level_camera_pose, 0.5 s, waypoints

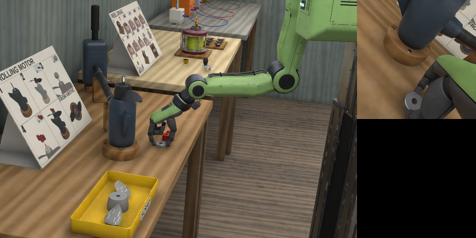R -12 710 1639, 0 100 0, -100 0 -2, 18, tips 15 24 124, 15 69 125, 7 44 70, -10 41 62. Base. Camera 726, 2 36 93, 100 -7 0
R497677660500600500400500498018t500500500i500500500m500500500r500500500 B500500500

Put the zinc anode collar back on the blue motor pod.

R497669660500600500400500498003t501515496i502485496m500500495r500501495
